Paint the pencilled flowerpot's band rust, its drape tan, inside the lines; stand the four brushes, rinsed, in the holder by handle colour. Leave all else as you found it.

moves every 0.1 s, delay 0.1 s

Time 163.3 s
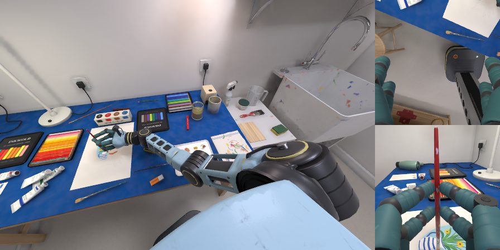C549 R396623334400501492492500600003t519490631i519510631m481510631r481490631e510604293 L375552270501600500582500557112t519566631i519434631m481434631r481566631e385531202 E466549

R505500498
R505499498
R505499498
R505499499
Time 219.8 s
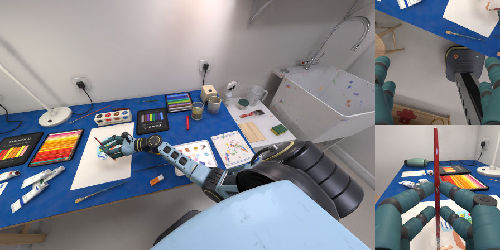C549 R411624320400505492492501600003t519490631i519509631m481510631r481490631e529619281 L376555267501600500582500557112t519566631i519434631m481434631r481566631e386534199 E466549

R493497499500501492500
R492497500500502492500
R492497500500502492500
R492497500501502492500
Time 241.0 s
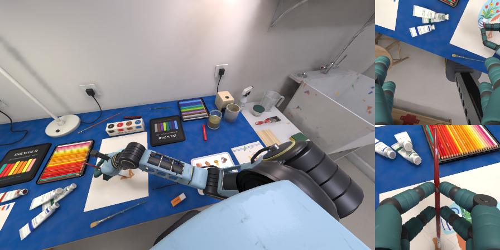C549 R413629302422562504506501600003t519490631i519509631m481510631r481491631e528617283 L375553270501600500582500557112t519566631i519434631m481434631r481566631e385532202 E466549

R512484500
R517481500
R525482502500499501500
R533484504501499502500e526505507
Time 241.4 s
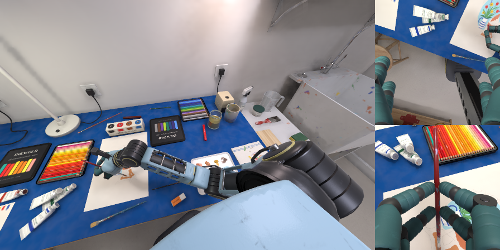C549 R417624302422562504506501600003t519490631i519509631m481510631r481491631e531617284 L375553270501600500582499557112t519566631i519434631m481434631r481566631e385532202 E466549

R539487506500498503500
R543490507500498503500
R547492508500498503500
R551493509500498503500
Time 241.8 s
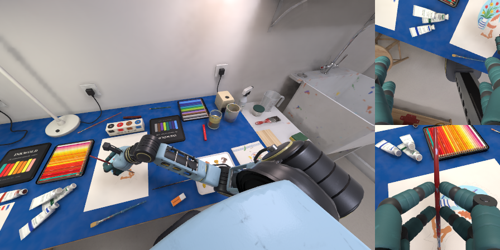C549 R429619304420560503504501600003t519490631i519509631m481510631r481491631e544619286 L375553270501600500582499557112t519566631i519434631m481434631r481566631e385532202 E466549

R554493508500498503500
R555494508500497503500
R556494507
R558495509500497502500
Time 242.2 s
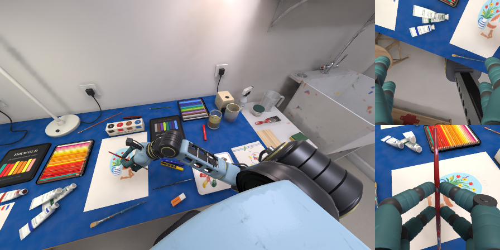C549 R447617307418557501502501600003t519490631i519509631m481510631r481491631e562618285 L375553270501600500582499557112t519566631i519434631m481434631r481566631e385532202 E466549

R559496509500498503500
R560499509500497503500
R558500508500498503500
R556500508500498503500
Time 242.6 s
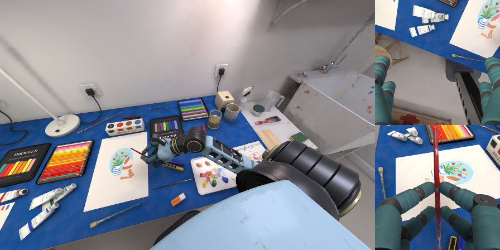C549 R466616310416554499499501600003t519490631i519509631m481510631r481491631e583610283 L375553270501600500582499557112t519566631i519434631m481434631r481566631e384532202 E466549

R555500508500498503500
R555500508500497502500
R555501507500497502500
R554502505500498502500
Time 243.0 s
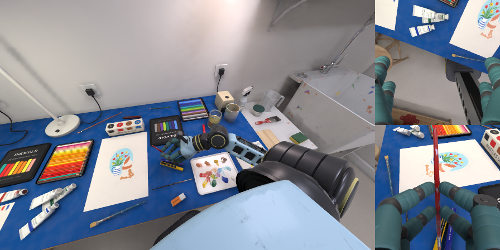C549 R484616312414551496496501600003t519490631i519509631m481510631r481491631e599597276 L375553270501600500582499557112t519566631i519434631m481434631r481566631e384532202 E466549

R553505504500498503500
R552507504
R548508504500498502500
R543509504500498502500e496499467
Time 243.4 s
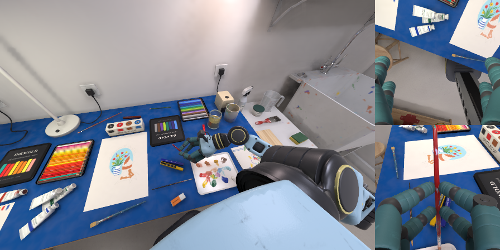C549 R502617314413549494494501600003t519490631i519509631m481510631r481491631e604590261 L375553270501600500582500557112t519566631i519434631m481434631r481566631e384532202 E466549

R535511504e490508472
R527514504
R519513503
R513511502
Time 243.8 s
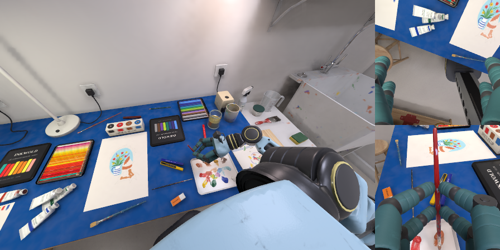C549 R513621315412547493492501600003t519490631i519509631m481509631r481491631e602592254 L375553270501600500582500557112t519566631i519434631m481434631r481566631e384532202 E466549

R507509501m500496498r500504499
R503508501
hold
R501498499t500503501i500498502m500497501r500502501
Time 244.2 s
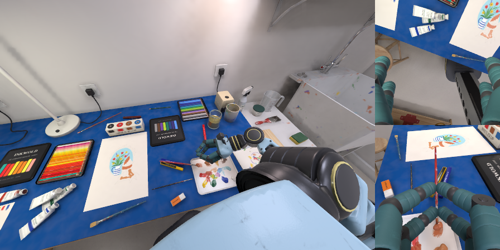C549 R515624316412548493492501600000t519492630i519506630m481507630r481494630e601593253 L375553270500600500582500557112t519566631i519434631m481434631r481566631e384532202 E466549

hold
Rt500504501i500498501
R500499499t500503499i500495498m500495498r500506498
Rt500505498i500493497m500493497r500508497
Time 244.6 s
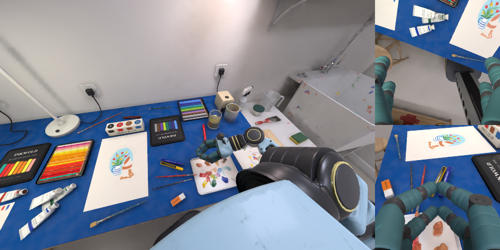C549 R515624316412548493492501600000t519493632i519506632m481507632r481493632e601592253 L375553270500600500582500557112t519566631i519434631m481434631r481566631e384532202 E466549

Rt500504498i500494497r500506497
Rt500505498i500493497m500493497r500507497
hold
hold
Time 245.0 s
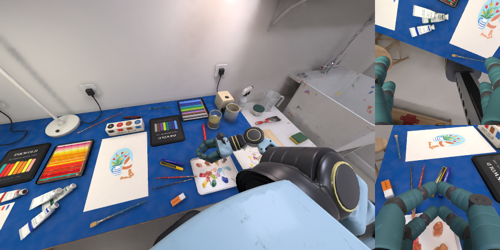C549 R515624316412548493492501600000t519493632i519506632m481507632r481494632e601592253 L375553270500600500582500557112t519566631i519434631m481434631r481566631e384532202 E466549

L501498499
Re499498500 L501496499e500496500
Re499495500 L501492499e500493500
Re498491500 L501488499e500489500
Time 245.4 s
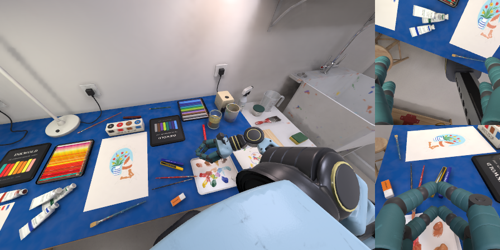C549 R515624316412548493492501600000t519494632i519506632m481507632r481494632e601592253 L375552270500600500582500557112t519566631i519434631m481434631r481566631e384531202 E466549

R501501499e497488500 L501485499e500485500
Re497486500 L500482499e500482500
Re496484501 L500479499e500479500
Re496482501 L500476499e500477500
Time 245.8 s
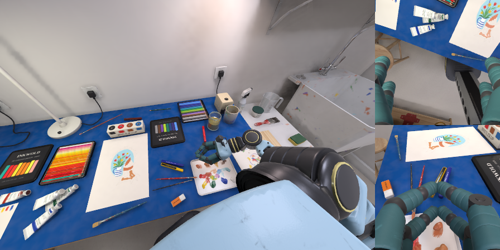C549 R515626315412548493492501600000t519494632i519506632m481507632r481494632e600590253 L375550269500600500582500557112t519566631i519434631m481434631r481566631e384528201 E466549

Re495481501 L501474499e500475501
Re494481502 L501473499e500474501
Re494481502 L501472499e500473501
Re494481502 L501472499e500473501
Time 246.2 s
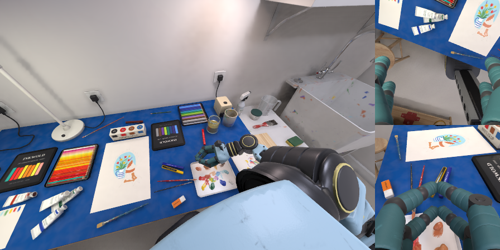C549 R513633319412547493493501600000t519494632i519506632m481507632r481494632e595591256 L372548274500600500583500556112t519566631i519434631m481434631r481566631e381526206 E466549

Re494481503 L501473499e500473500
Re493482503 L501475499e500474500
Re493483503 L501477499e500475500
R501499500e494485502 L501479499e500478500
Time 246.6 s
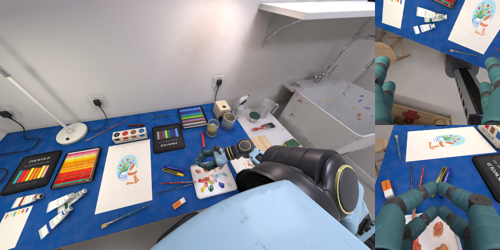C549 R513641311412547493492501600000t519494632i519506632m481507632r481494632e594593249 L372547265500600500582500557112t519566631i519434631m481434631r481566631e382525197 E466549

Re495487502 L501482499e500482500
Re496490502 L501485499e500486501
L501489499
R501499499 L500493499
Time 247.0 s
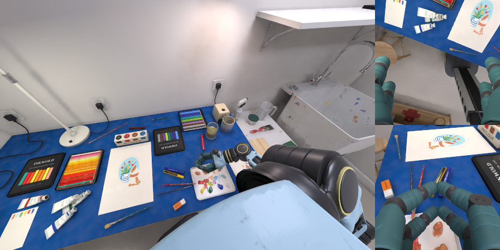C549 R515650317412547493492501600000t519494632i519506632m481507632r481494632e594598256 L374551271500600500582500557112t519566631i519434631m481434631r481566631e384529203 E466549

hold
hold
L501499499
hold
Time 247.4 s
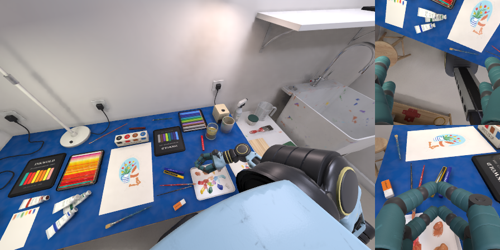C548 R514651318412548492491501600000t519494632i519506632m481507632r481494632e594599257 L374551270501600500582500557112t519566631i519434631m481434631r481566631e384530203 E466549

hold
hold
hold
R498499499500500499500
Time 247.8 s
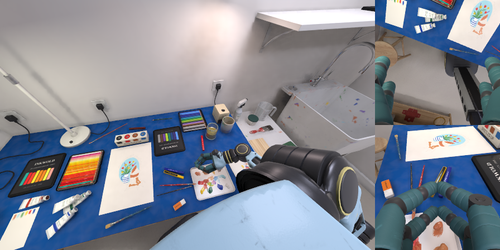C548 R515651318412548492491501600000t519494632i519506632m481507632r481494632e594599257 L374551270500600500582500557112t519566631i519434631m481434631r481566631e384530203 E466549

R496499498500500496500t500502499i500496498m500495498r500504498
R492499496501500493500t500496499i500503499m500502499r500497499
R488500494501501489500t500492499i500509499m500508499r500491499
R484500492501501486500t500492500i500509500m500509500r500491500
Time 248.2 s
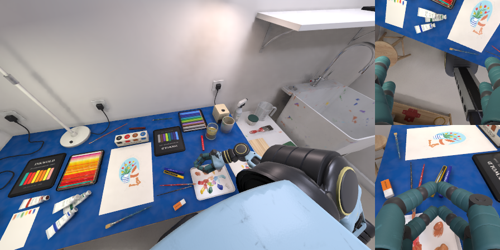C548 R513651317415552492492501600000t519491631i519507631m481508631r481493631e595598258 L374551270500600500582500557112t519566631i519434631m481434631r481566631e384530203 E466549

R481501491501501483500m500507500r500493500
R480501490501500481500
R480502491501500481500
R480502491501501481500
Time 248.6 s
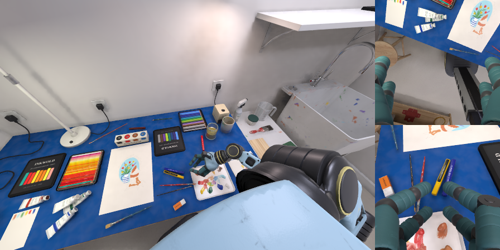C548 R506652314427568493492501600014t519485631i519515631m481515631r481485631e597598263 L374551270500600500582500557112t519566631i519434631m481434631r481566631e384530203 E466549

R481503492502501481500
R481504491502501481500
R482506491502501480500
R483507491501501480500
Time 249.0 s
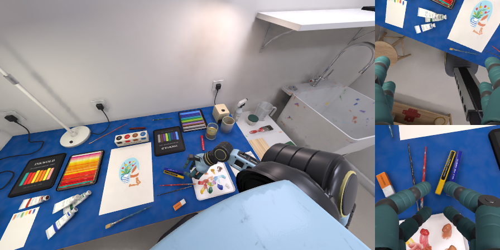C548 R500654311444583495493501600014t519485631i519515631m481516631r481485631e592603269 L374551270500600500582500557112t519566631i519434631m481434631r481566631e384530203 E466549

R483508491501501480500
R484510490501501481500
R484512488501501481500
R484515487501501481500
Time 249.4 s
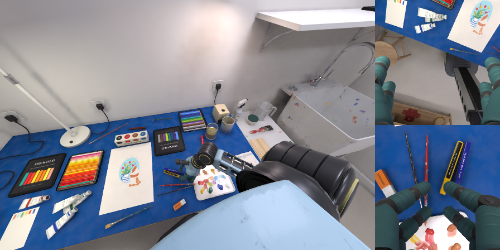C548 R495658308464593497495501600014t519485631i519515631m481516631r481485631e582610274 L374551270500600500582500557112t519566631i519434631m481434631r481566631e384530203 E466549

R484518487501501480500
R484521488501501481500
R485523490501501483500
R487522492501501486500
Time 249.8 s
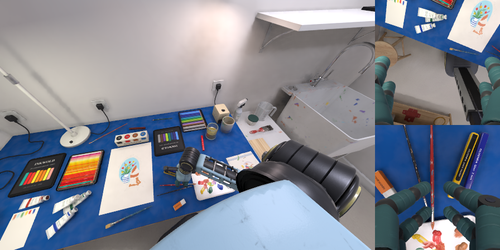C548 R490665304486599499497501600014t519485631i519515631m481516631r481485631e568616277 L374551270500600500582500557112t519566631i519434631m481434631r481566631e385530203 E466549

R490519494500500489500
R494514495500500492500
R498510497500500494500
R500505498
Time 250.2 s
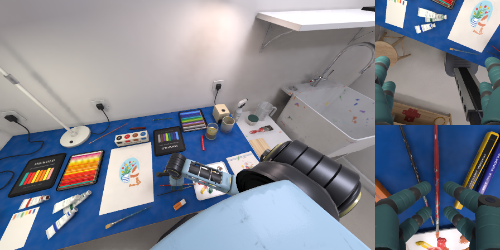C548 R487671302499600499497501600014t519485631i519515631m481516631r481485631e560618278 L375551270500600500582500557112t519566631i519434631m481434631r481566631e385530203 E466549

hold
L502499500
hold
hold
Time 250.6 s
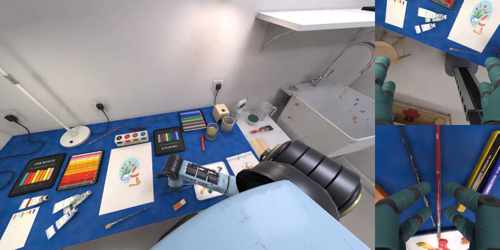C548 R487672302501600500497501600014t519485631i519515631m481516631r481485631e560618278 L375551270501600500582500557112t519566631i519434631m481434631r481566631e385530203 E466549

R501501500
R501504501
R501506501
R501507501
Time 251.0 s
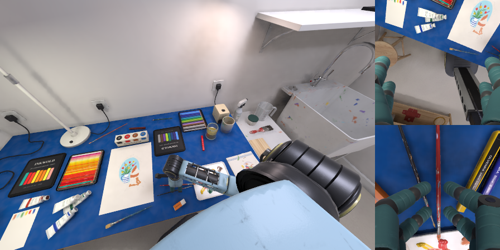C548 R487673302501600499497501600014t519485631i519515631m481516631r481485631e560618278 L375551270501600500582500557112t519566631i519434631m481434631r481566631e385530203 E466549

R501506501
R501506501
R501505501
R501505500
